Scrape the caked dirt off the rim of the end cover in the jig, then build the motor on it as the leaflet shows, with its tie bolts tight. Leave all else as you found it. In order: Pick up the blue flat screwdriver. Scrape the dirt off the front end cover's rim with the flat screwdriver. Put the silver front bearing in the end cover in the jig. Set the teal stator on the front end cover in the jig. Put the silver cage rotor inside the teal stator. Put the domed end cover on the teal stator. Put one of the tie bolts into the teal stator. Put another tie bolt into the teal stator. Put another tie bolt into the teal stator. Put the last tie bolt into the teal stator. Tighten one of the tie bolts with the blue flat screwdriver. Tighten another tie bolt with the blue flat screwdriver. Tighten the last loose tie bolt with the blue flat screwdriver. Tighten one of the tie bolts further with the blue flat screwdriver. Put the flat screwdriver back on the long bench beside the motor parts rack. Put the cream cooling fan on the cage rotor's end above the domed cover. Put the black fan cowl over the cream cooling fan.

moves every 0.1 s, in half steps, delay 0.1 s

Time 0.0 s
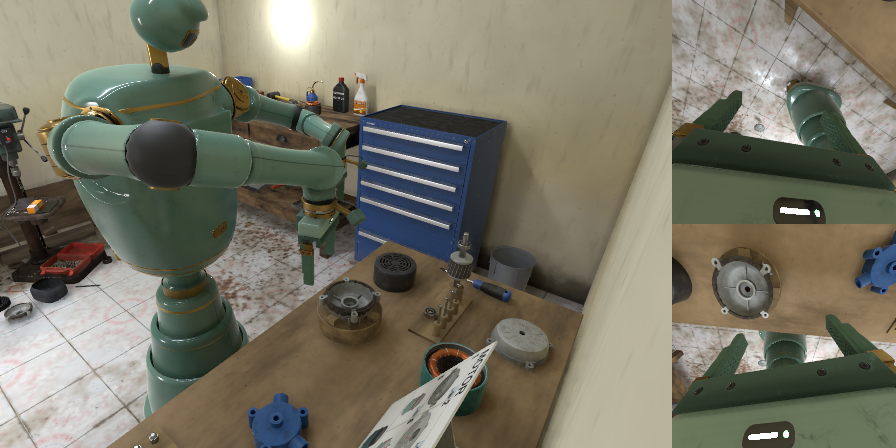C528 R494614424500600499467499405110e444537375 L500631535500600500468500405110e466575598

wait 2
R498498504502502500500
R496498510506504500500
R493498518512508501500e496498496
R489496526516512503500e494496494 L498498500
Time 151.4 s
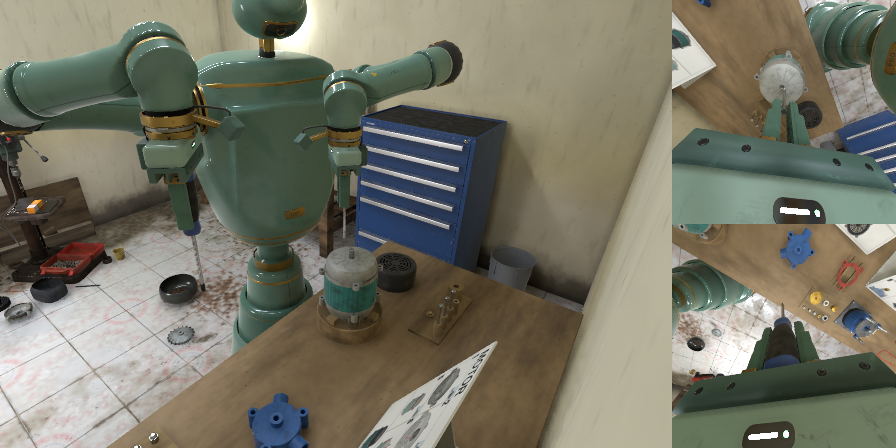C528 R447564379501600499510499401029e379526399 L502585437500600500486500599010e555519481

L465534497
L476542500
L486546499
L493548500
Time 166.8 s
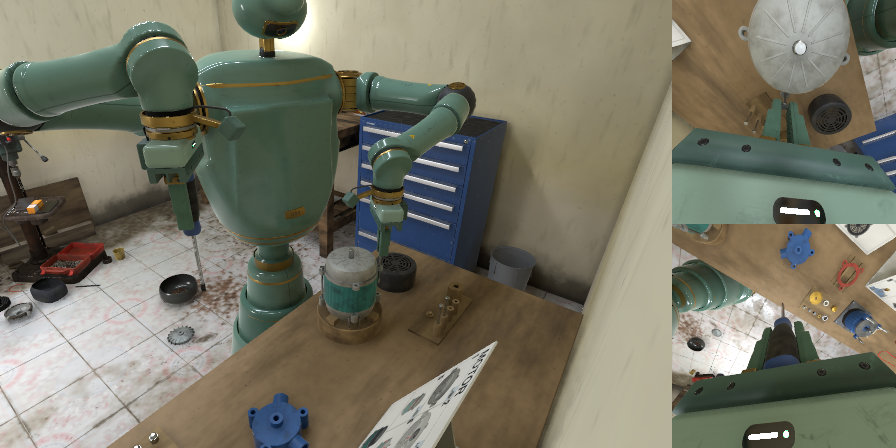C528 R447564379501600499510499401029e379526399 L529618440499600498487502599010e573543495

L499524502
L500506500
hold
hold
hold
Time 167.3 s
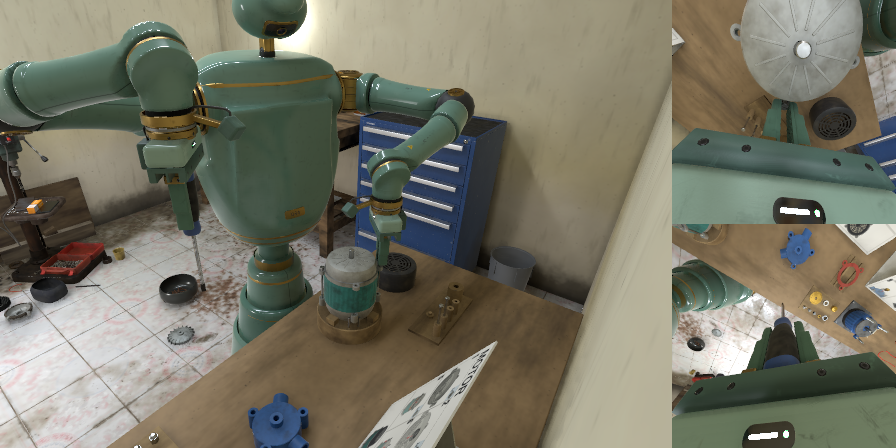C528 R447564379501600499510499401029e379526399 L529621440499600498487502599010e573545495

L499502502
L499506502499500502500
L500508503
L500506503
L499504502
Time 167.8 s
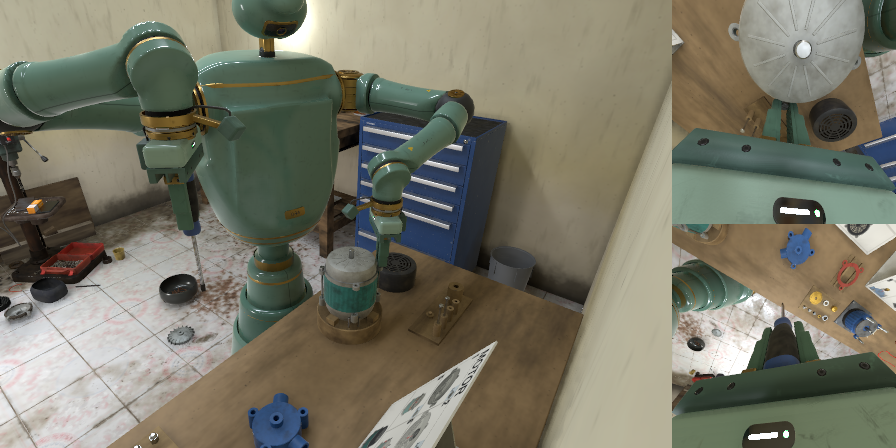C528 R447564379501600499510499401029e379526399 L529623441498600497487502599010e573546495

L499504502
hold
hold
hold
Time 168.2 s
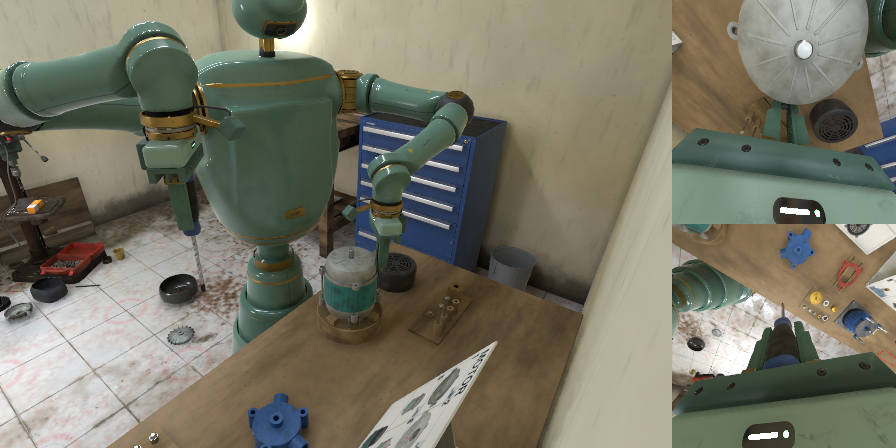C528 R447564379501600499510499401029e379526399 L529623441498600497487503599010e573546495

hold
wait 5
L502498501
hold
hold
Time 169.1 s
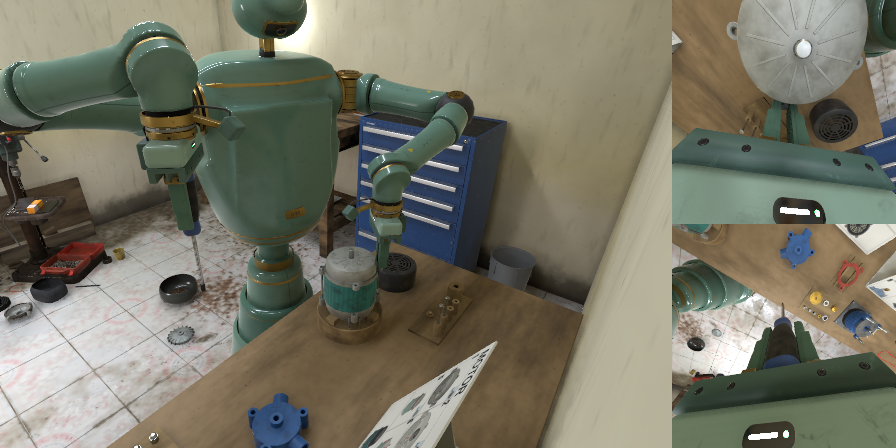C528 R447564379501600499510499401029e379526399 L529623441498600497487502599010e573546495

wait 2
L499496502
L500494500
L500496500500500497500
L501498498498500496500
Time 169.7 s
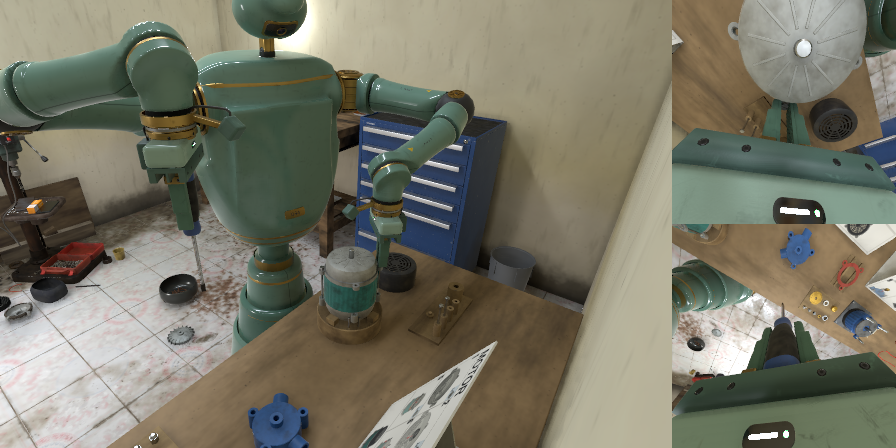C528 R447564379501600499510499401029e379526399 L529623441499600497487503599010e573546495

hold
L500502500
L502504501
L502504501
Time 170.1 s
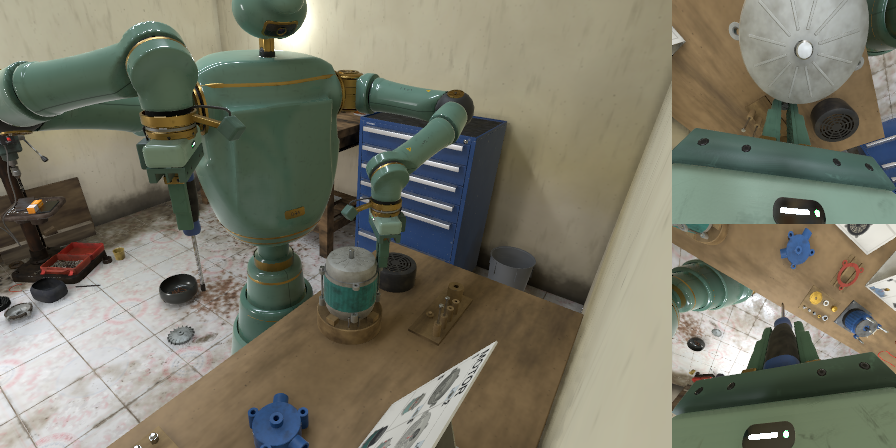C528 R447564379501600499510499401029e379526399 L529623440500600496488503599010e573546495

hold
hold
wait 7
L500502500500500500514
L499502502500500500512
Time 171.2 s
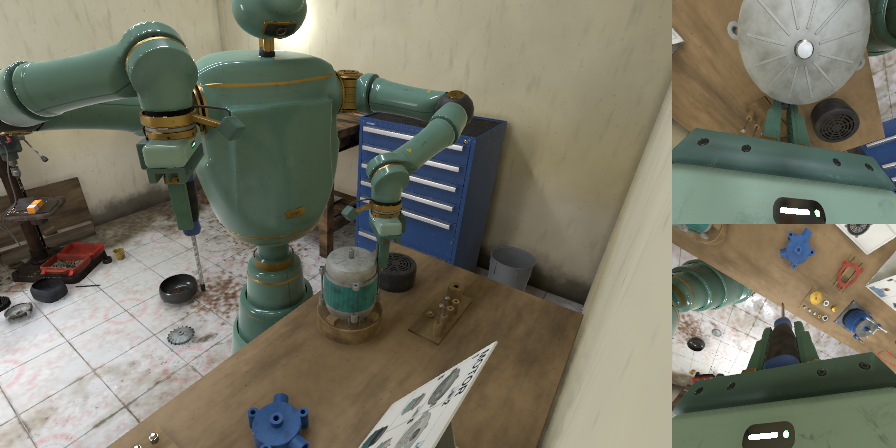C528 R447564379501600499510499401029e379526399 L529623440500600496488504599010e573546495

L500500503
hold
L499494502
L497474500
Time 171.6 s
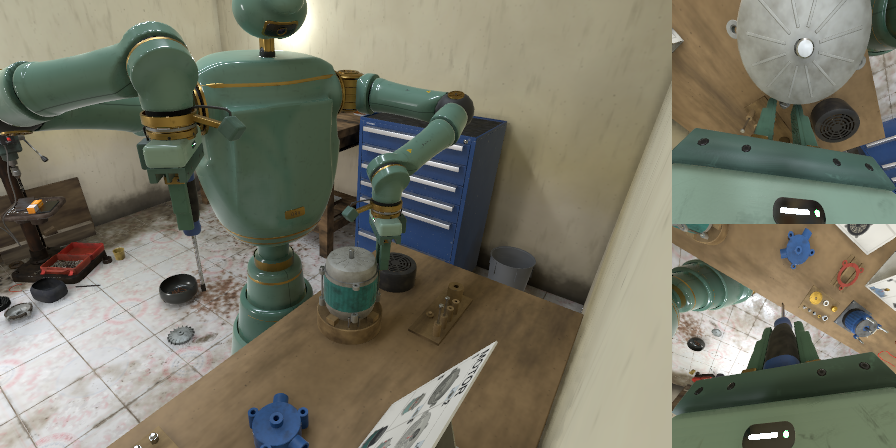C528 R447564379501600499510499401029e379526399 L529624440500600497488503599022e573546495

L503452500
L525454496500496500505
L550470489500490500500
L568496485502480501497
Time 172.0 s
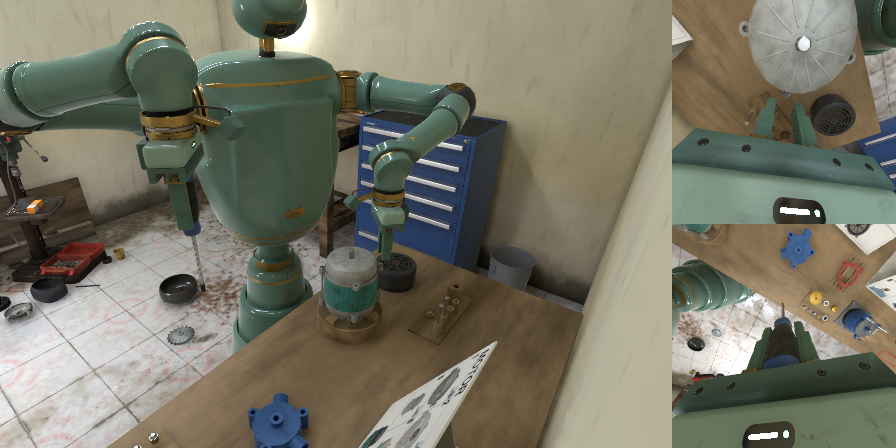C528 R447564379501600499510499401029e379526399 L532615440500600496485504599027e575541498

L575520482502470501500
L582534483503468500500
L585540482503470500500
L585542482502472501500
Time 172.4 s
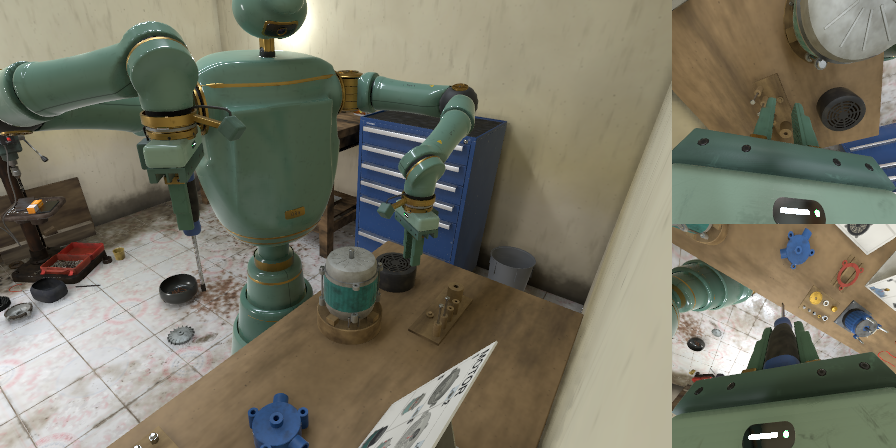C528 R447564379501600499510499401029e379526399 L550620436500600498465501594024e576545500

L582540483502474501500
L564530487500480500500
L541518491500486497500
L521508495500492497500
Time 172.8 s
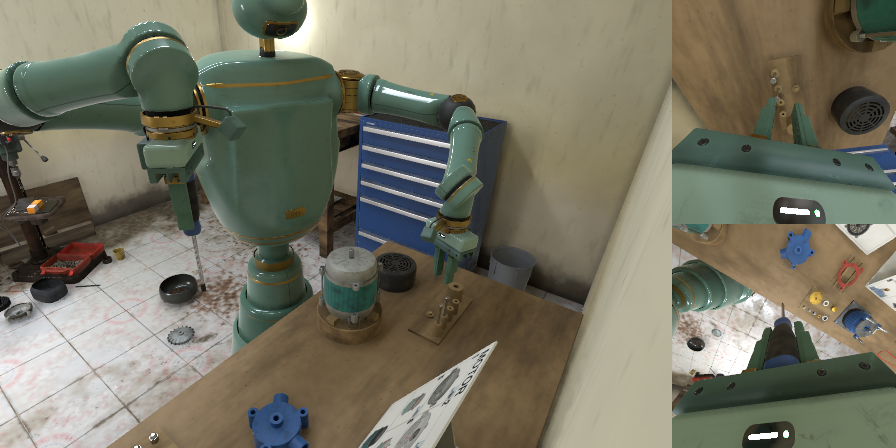C528 R447564379501600499510499401029e379526399 L565628432499600500449500586024e576550500

L506502499
hold
hold
hold
hold
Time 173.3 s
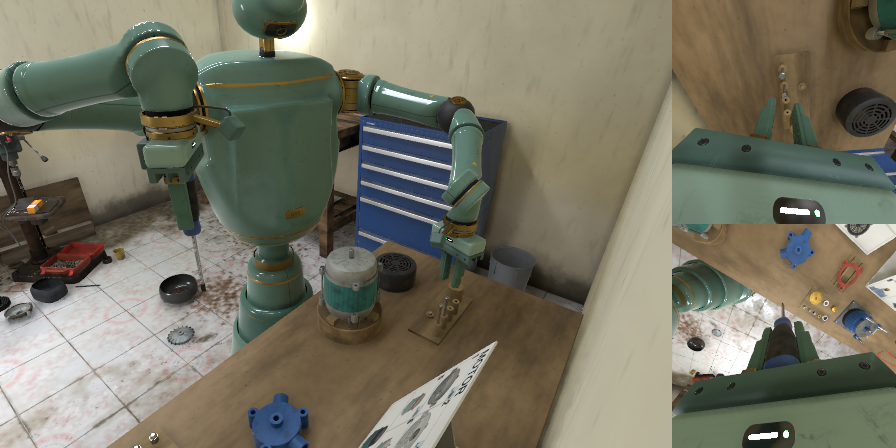C528 R447564379501600499510499401029e379526399 L567628432500600500447500585024e576550500

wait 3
L499516502
L500536503
L500546503
L502544501
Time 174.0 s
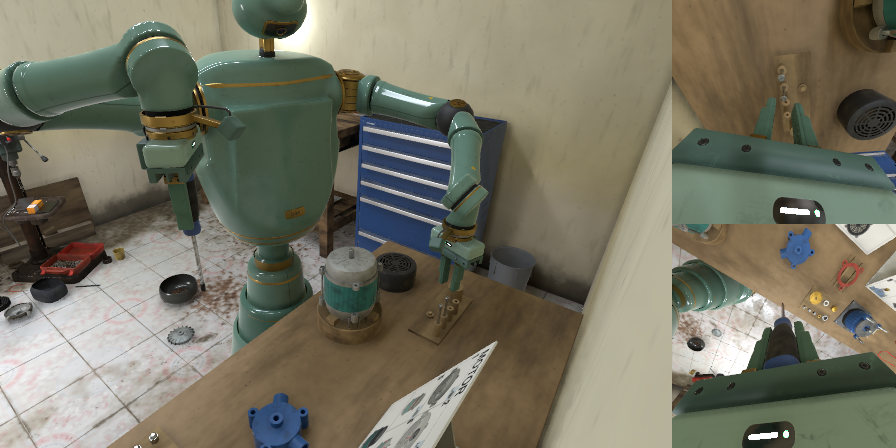C528 R447564379501600499510499401029e379526399 L567634432500600500447500585024e575554499

L500538503
L500530503
L499516502
L499506502500500500500
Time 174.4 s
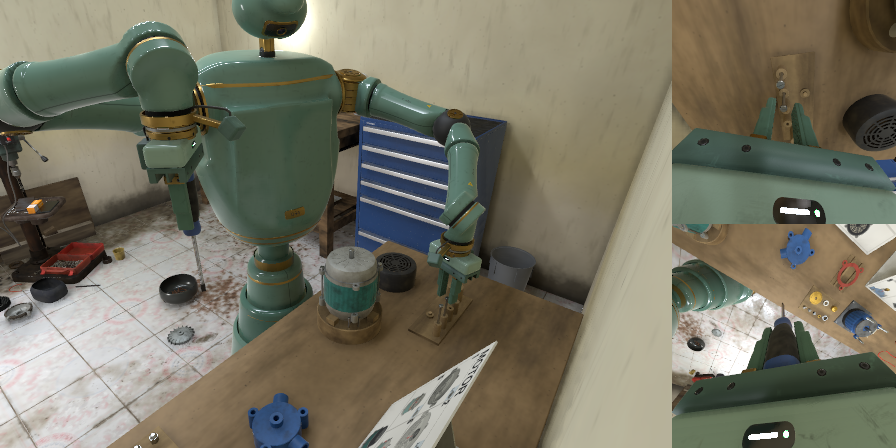C528 R447564379501600499510499401029e379526399 L567642432500600500447500585024e574559499

hold
L500498500500500500476
hold
hold
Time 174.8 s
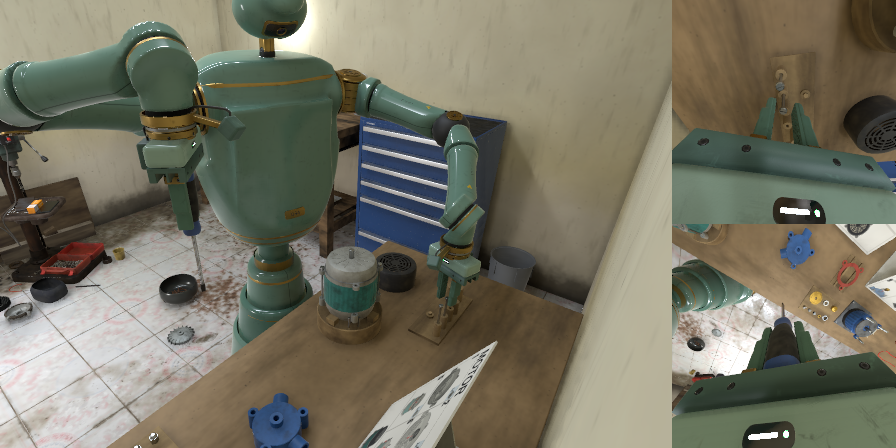C528 R447564379501600499510499401029e379526399 L567642432500600500447500585010e573559499

hold
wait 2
L499472502
L499442502e513462507
L499420502e513448507
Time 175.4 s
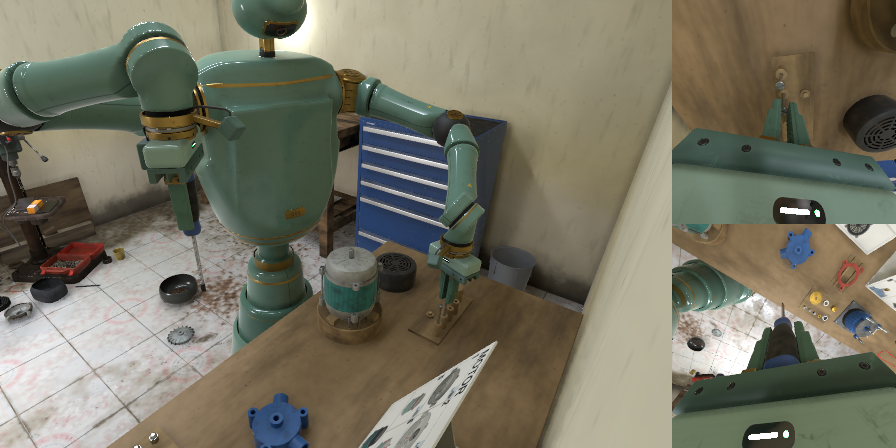C528 R447564379501600499510499401029e379526399 L567640432500600500447500585010e574557499

L499404502e513442509
L493398500e508440506
L486402499502498501500
L474428496502486501500
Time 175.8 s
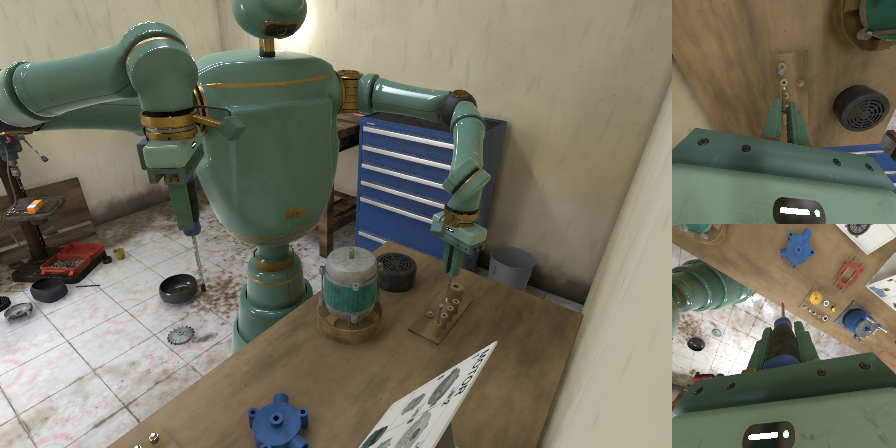C528 R447564379501600499510499401029e379526399 L566617432500600499447501585010e577542501

L463458493502472501500
L451474489500466500500
L445478487500464500500
L441478487500464500500
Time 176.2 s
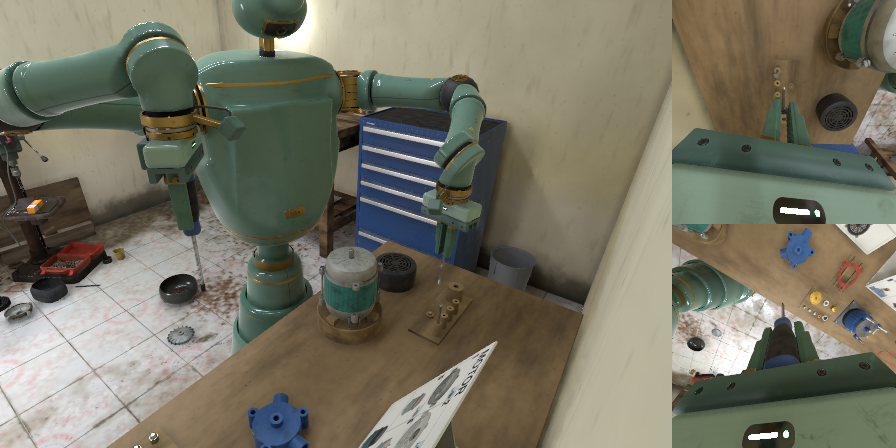C528 R447564379501600499510499401029e379526399 L557608430500600499430500572010e574536498

L442476488499466502500
L441478489500466503500
L443478491502466501500
L443478491500466500500
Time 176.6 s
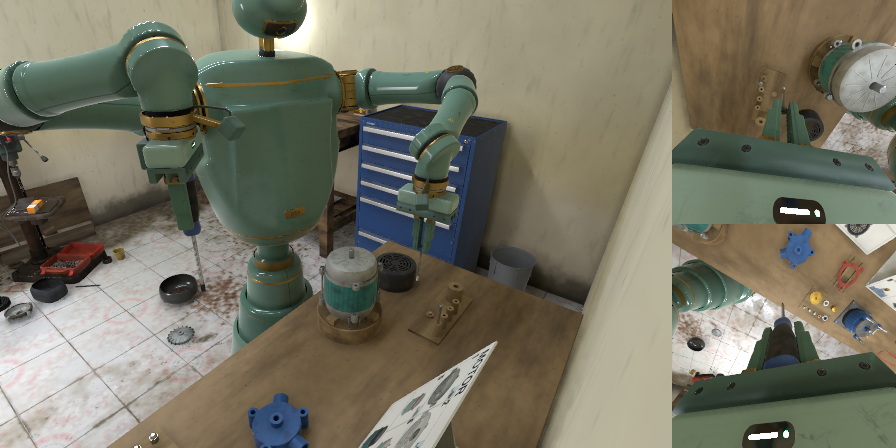C528 R447564379501600499510499401029e379526399 L544603428499600499414500551010e569530492

L441478489500464500500
L442476488500464500500
L442476488500466500500
L442480488500466500500e462466475
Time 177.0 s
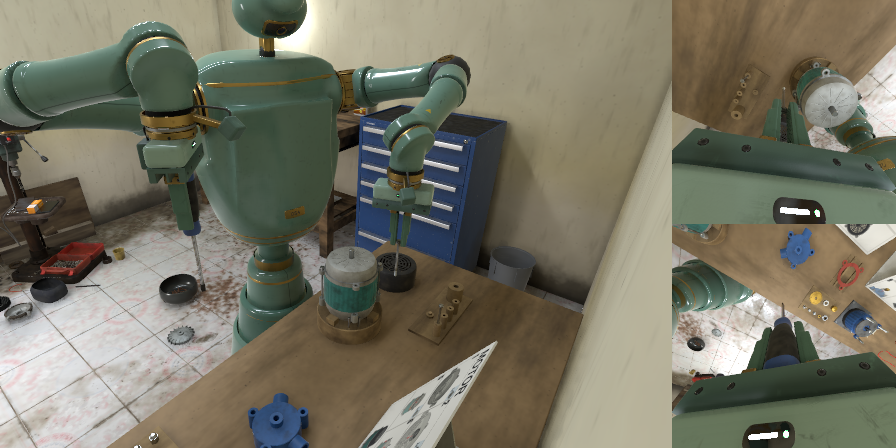C528 R447564379501600499510499401029e379526399 L531599425500600499403500525010e562524486

L442480488499466502500
L442480488499466502500
L447484488500466500500
L459496492500474500500
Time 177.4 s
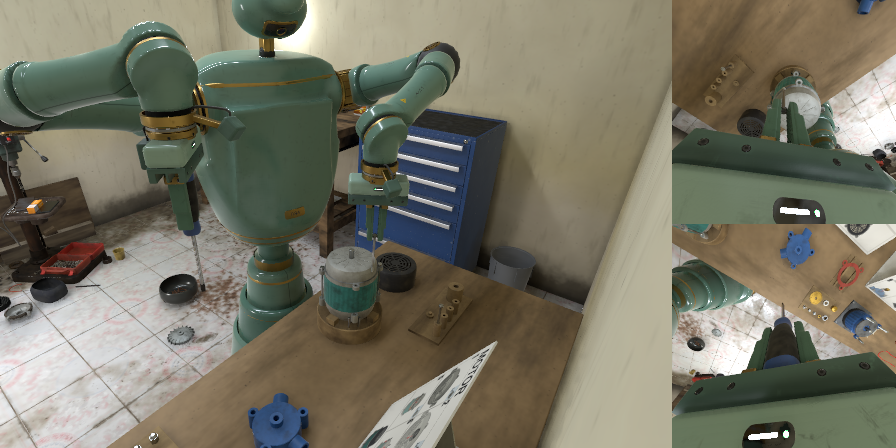C528 R447564379501600499510499401029e379526399 L518595422500600499400500499010e553517480

L472510494499484502500
L487526498499492502500
L496536499
L497524500
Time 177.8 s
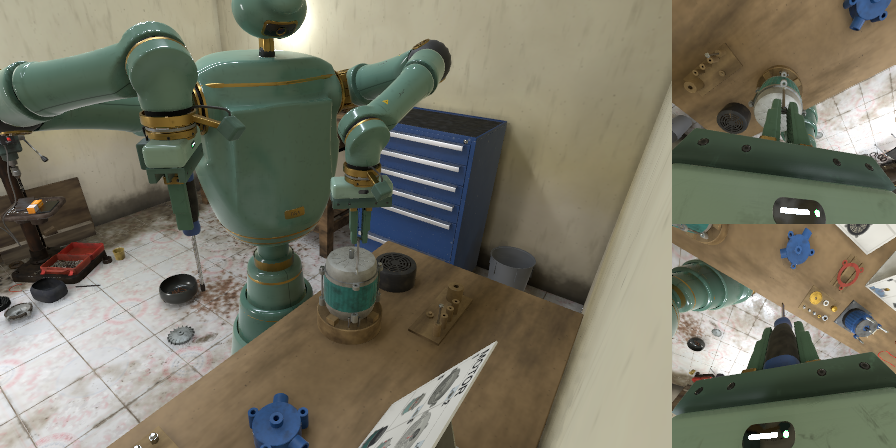C528 R447564379501600499510499401029e379526399 L513598421500600499401500488010e551519478

hold
hold
hold
hold
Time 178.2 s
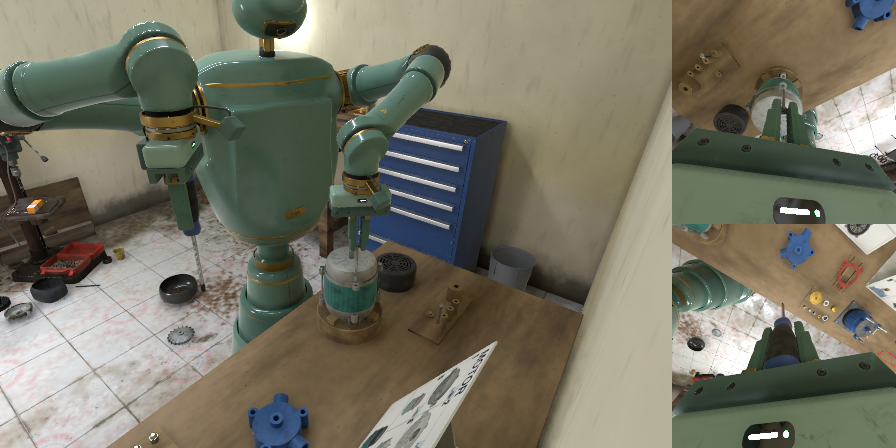C528 R447564379501600499510499401029e379526399 L513600421500600499401500488010e551520477

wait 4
L500500500
L502502501
L500504503
L500506503
L502508501
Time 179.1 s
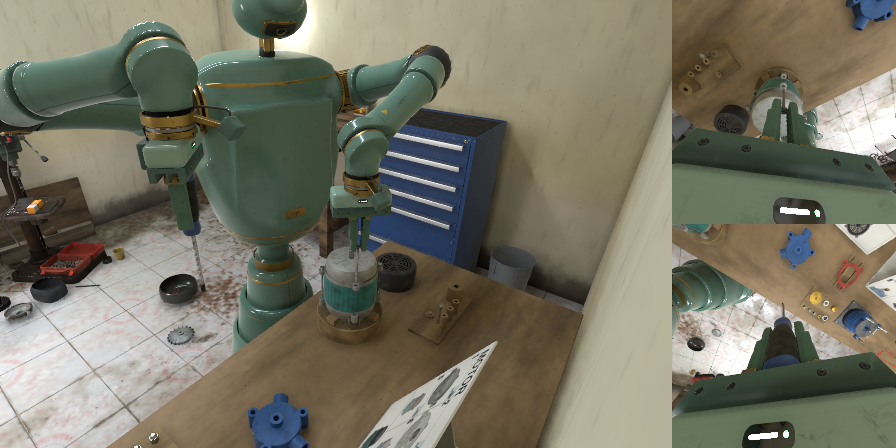C528 R447564379501600499510499401029e379526399 L513601421500600499401500488010e551521477

L500508500
L499508502
L499510502
L499510502
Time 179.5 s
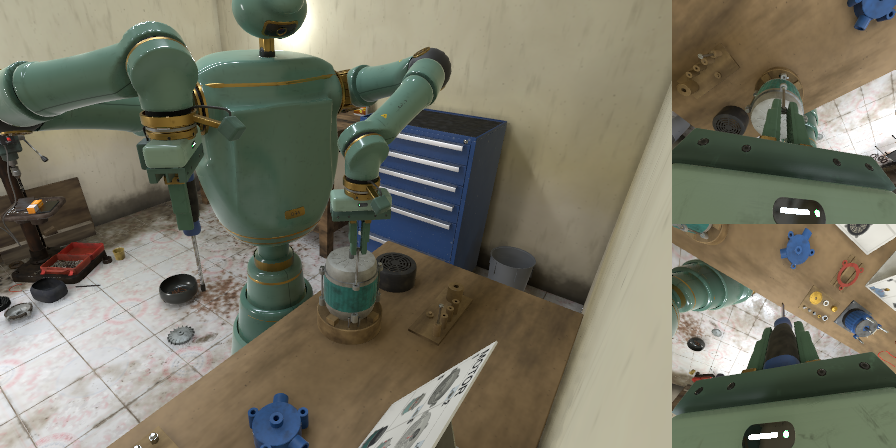C528 R447564379501600499510499401029e379526399 L513603421500600499401500488010e551522477

hold
L502500501
hold
hold
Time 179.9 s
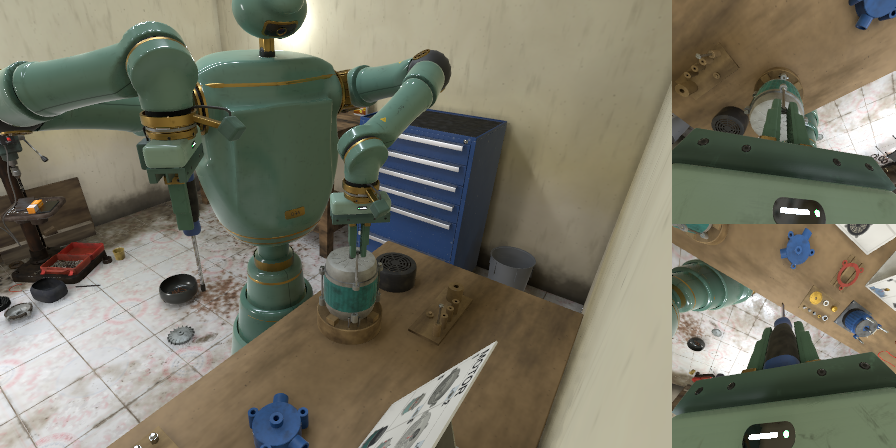C528 R447564379501600499510499401029e379526399 L513604421500600499401500488010e551522477

L497522500501500498500
L497544500
L499554502500500497500
L500554500
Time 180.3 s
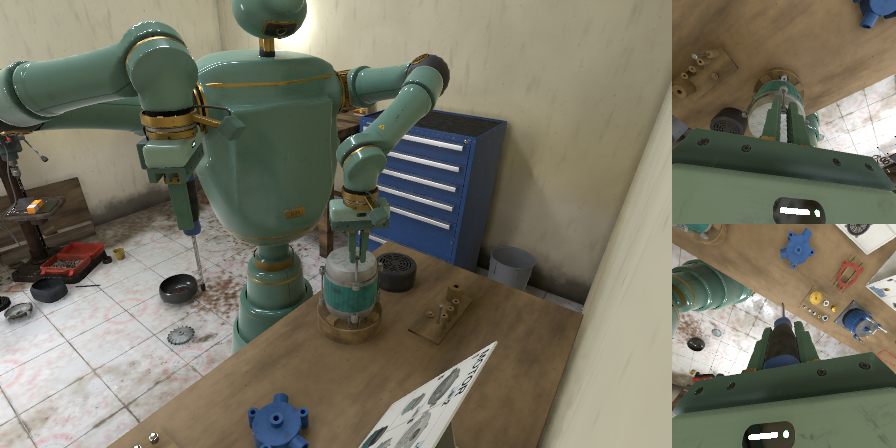C528 R447564379501600499510499401029e379526399 L513611421501600500401501488010e550527475

L500550500
L500540500
L499524502
hold
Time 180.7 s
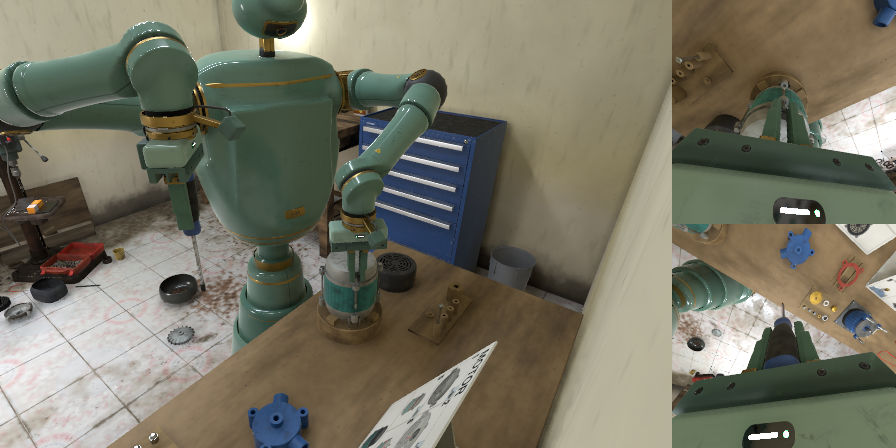C528 R447564379501600499510499401029e379526399 L513621421501600499401501488010e549533473

hold
hold
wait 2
L502502501
L502506501
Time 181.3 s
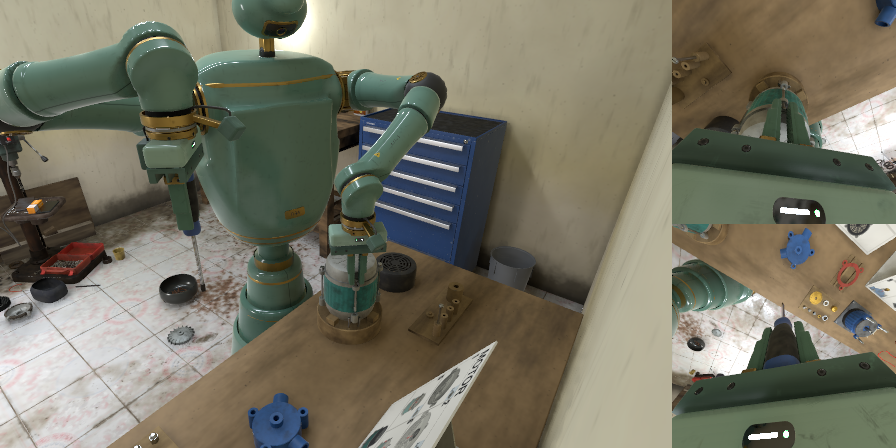C528 R447564379501600499510499401029e379526399 L513621421501600499401501488010e549533473

L499508502
L499506502
L499506502
L499504502
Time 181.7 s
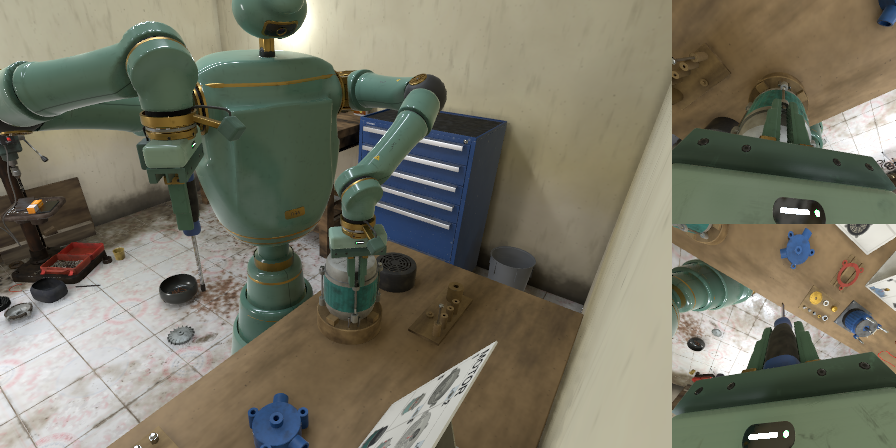C528 R447564379501600499510499401029e379526399 L513623421502600499401501488010e549534473

L500502500
hold
hold
hold
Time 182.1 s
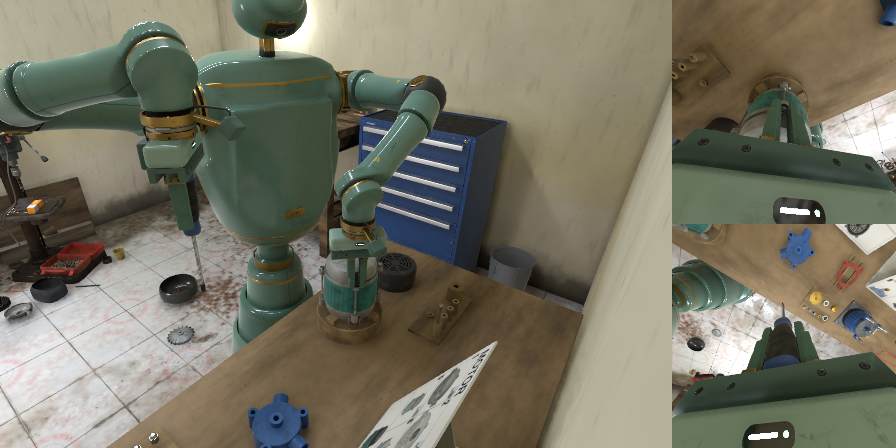C528 R447564379501600499510499401029e379526399 L513624421501600499401501488010e549535473

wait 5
L499498502
hold
hold
hold
hold
L499500502
L499500502502500501515
L499500502502500501512
hold
hold
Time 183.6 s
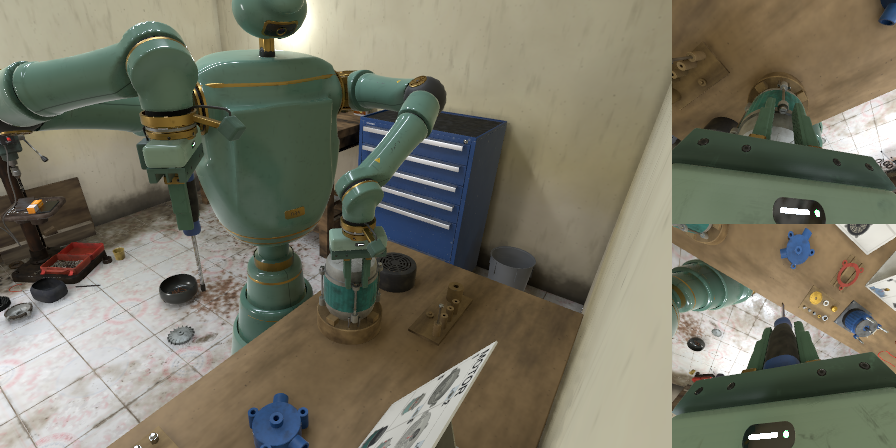C528 R447564379501600499510499401029e379526399 L513624421501600500401501488022e549535473

L502494501
L502470501
L508448503
L541458508500500500505
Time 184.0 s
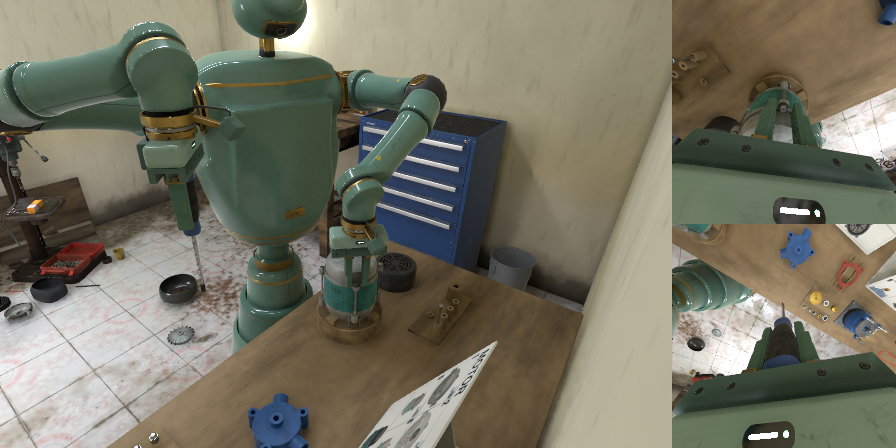C528 R447564379501600499510499401029e379526399 L513621421501600500401501488022e550533473

L576480511
L598504514500500500497
L605524515
L603536515500498500500
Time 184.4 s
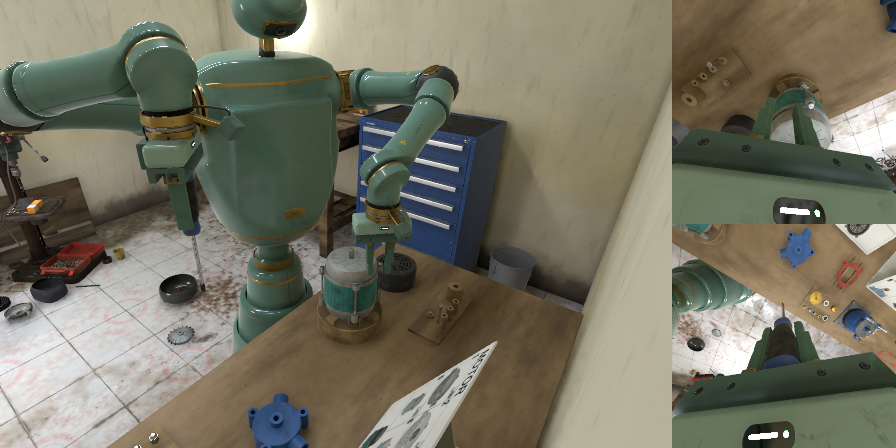C528 R447564379501600499510499401029e379526399 L527616423501600500401501488024e559531480

L600538516
L598538514500500500500
L594536514
L575526510e516520519
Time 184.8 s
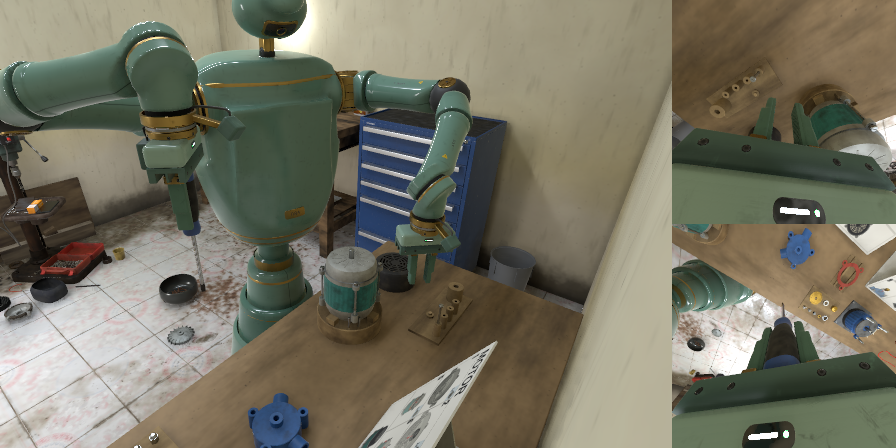C528 R447564379501600499510499401029e379526399 L553626426500600500401500487024e569541490

L551516508
L526508504500500500500
hold
hold
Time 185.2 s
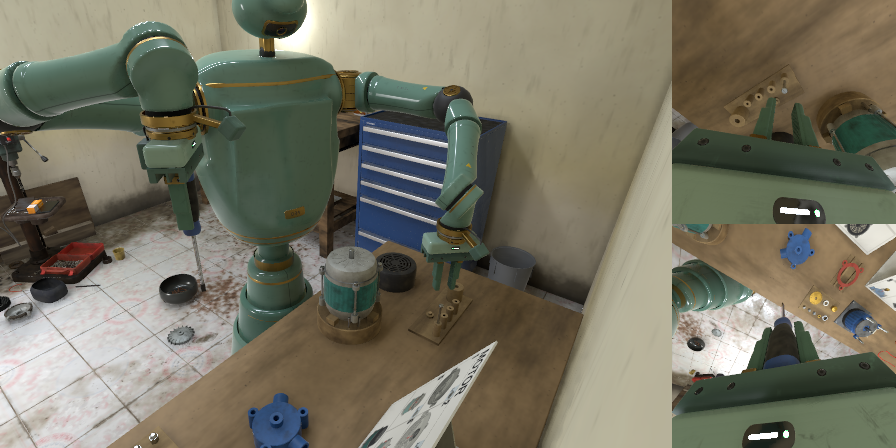C528 R447564379501600499510499401029e379526399 L562629428500600500401500488024e571543492

hold
hold
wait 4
L499518502
L497536500
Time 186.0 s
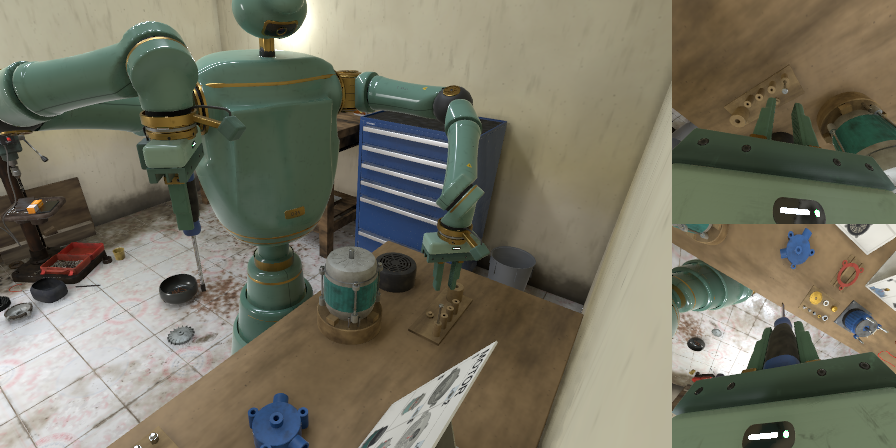C528 R447564379501600499510499401029e379526399 L562630428500600500401500488024e570544491

L498544499498500499500
L500542500
L500538503
L499530502
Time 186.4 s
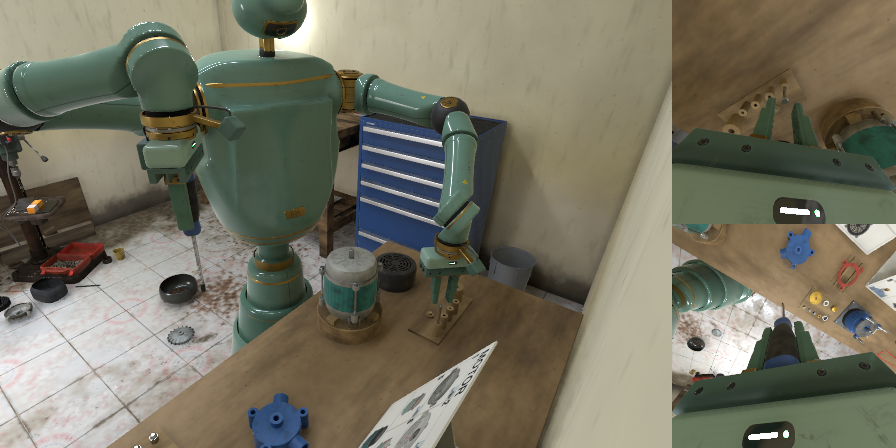C528 R447564379501600499510499401029e379526399 L562640428500600500401500487024e569550490

L500516500
hold
hold
L499498502500500500476
hold
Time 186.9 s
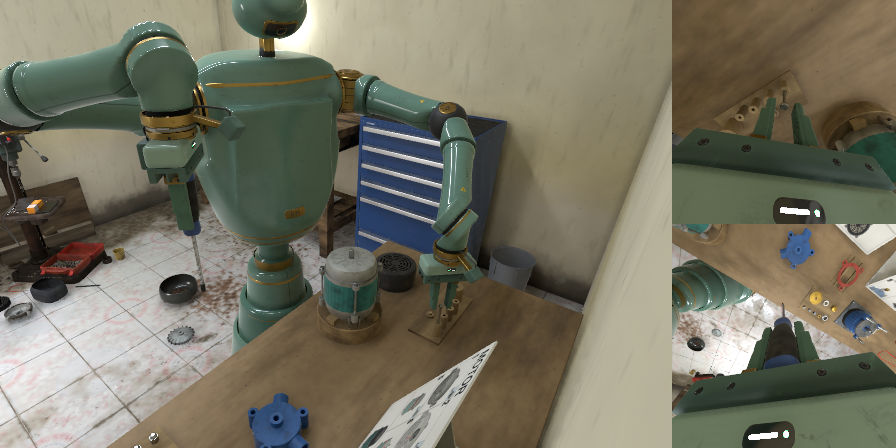C528 R447564379501600499510499401029e379526399 L562642428500600499401500488024e568552490

hold
hold
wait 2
L500472500
L500444500
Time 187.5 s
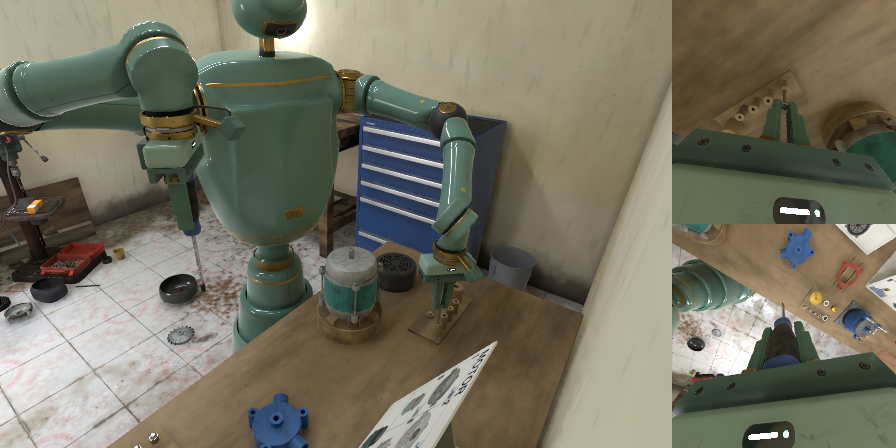C528 R447564379501600499510499401029e379526399 L562642428500600500401500488010e569550490

L502420501e512446511
L502408501e511438513
L500398500e508436513
L497398500e503438512
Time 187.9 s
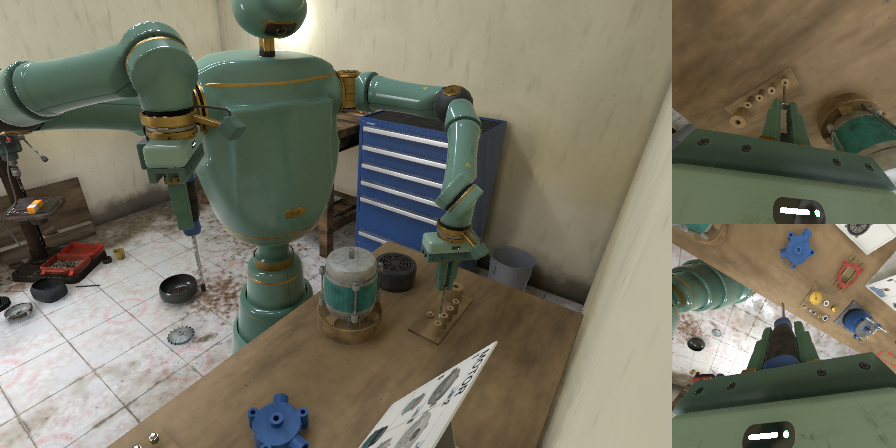C528 R447564379501600499510499401029e379526399 L562623427501600499401500488010e571537493

L496396502
L494396505
L487398508
L476406512
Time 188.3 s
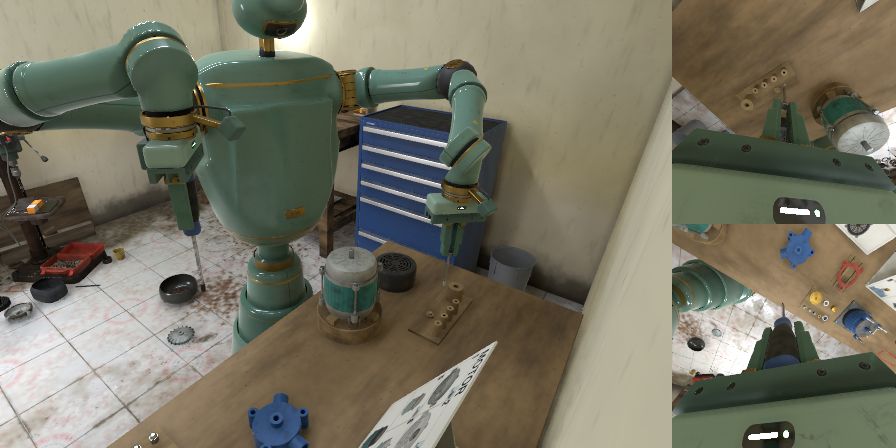C528 R447564379501600499510499401029e379526399 L561601428501600499401500488010e572524497

L450440528
L422480542
L410498549e493466513
L409500550
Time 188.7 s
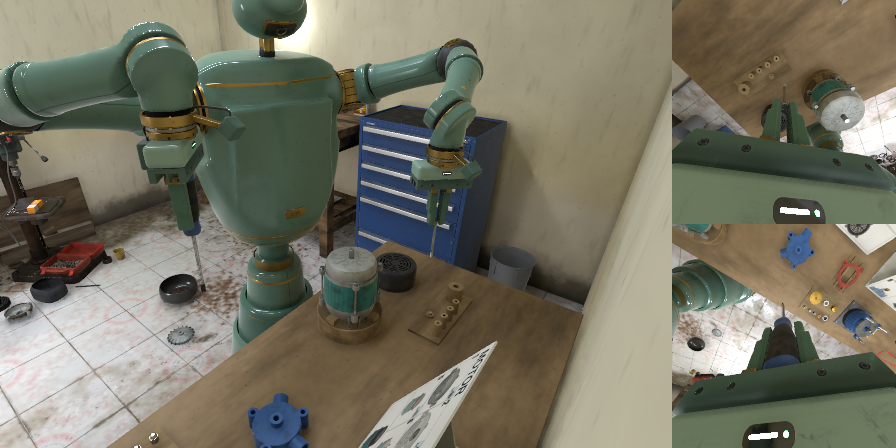C528 R447564379501600499510499401029e379526399 L548591435501600499401501488010e571515500

L409498548
L406498548
L405500550
L408500549500500503500
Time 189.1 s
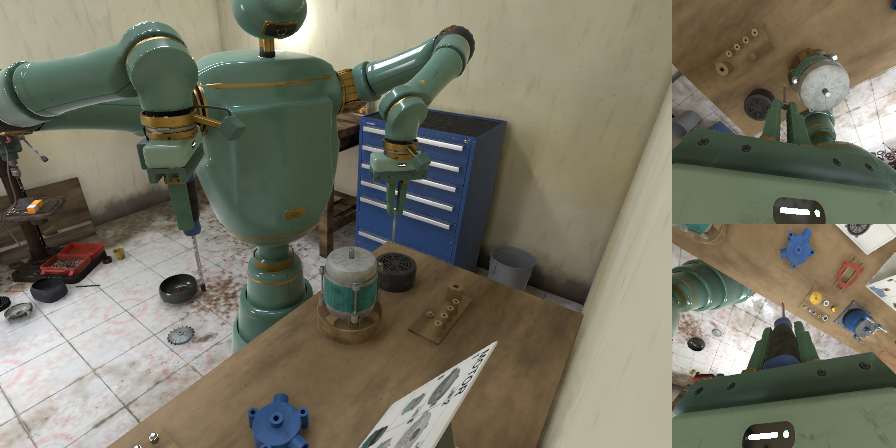C528 R447564379501600499510499401029e379526399 L529590445501600499401501488010e567509499

L413500548
L421504544
L446520530
L471534516
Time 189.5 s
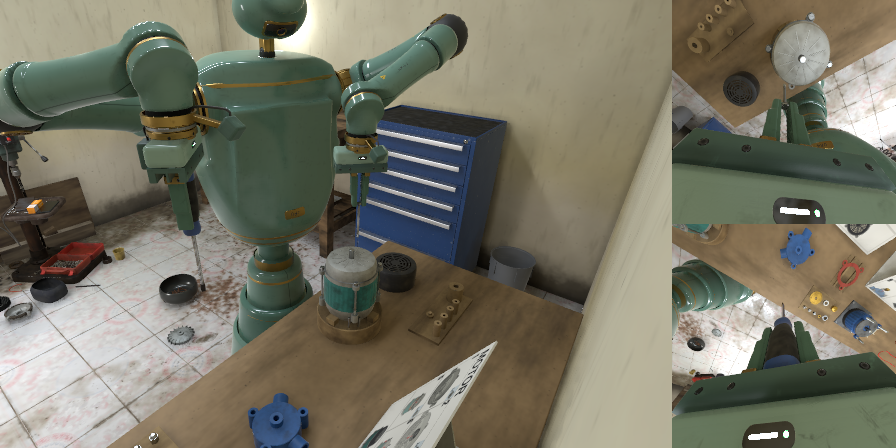C528 R447564379501600499510499401029e379526399 L512591454500600499401500487010e562505496

L486542509
L495540504
L499524502
hold
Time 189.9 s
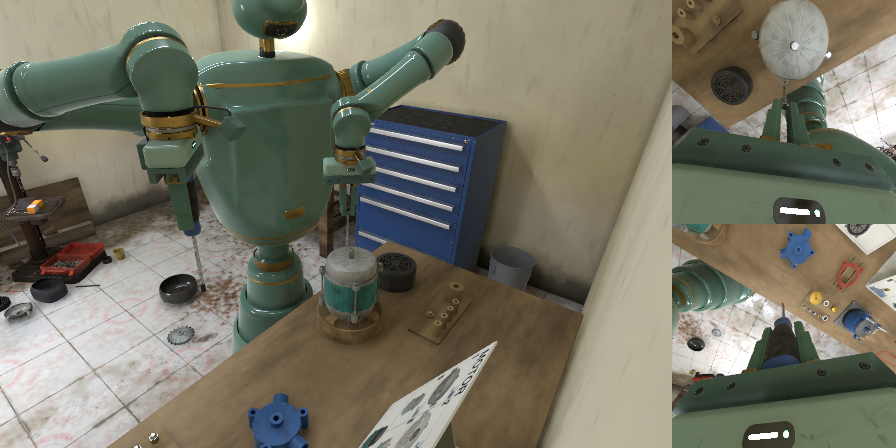C528 R447564379501600499510499401029e379526399 L508600456500600500401500488010e560509491

hold
hold
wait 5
L499502502
L499504502
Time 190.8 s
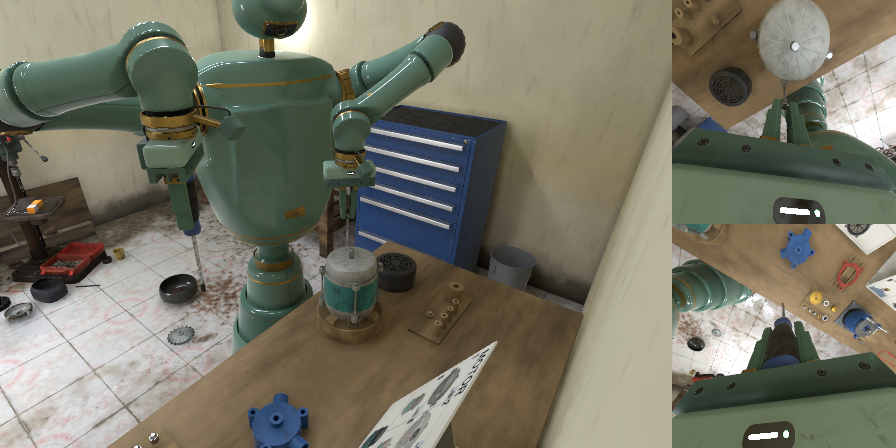C528 R447564379501600499510499401029e379526399 L508600456500600499401500488010e560509491

L500506500
L500506500
L500508500
L500508503
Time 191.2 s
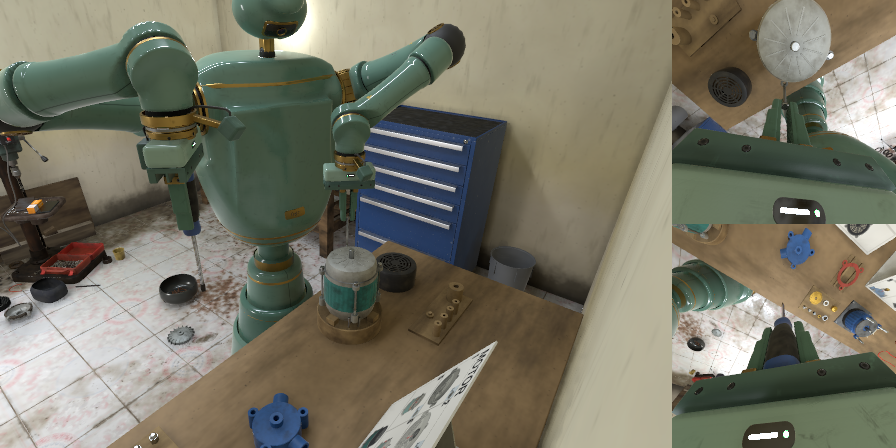C528 R447564379501600499510499401029e379526399 L508602456500600499401500488010e560510490

L499508502
L500510500
L500508500
hold
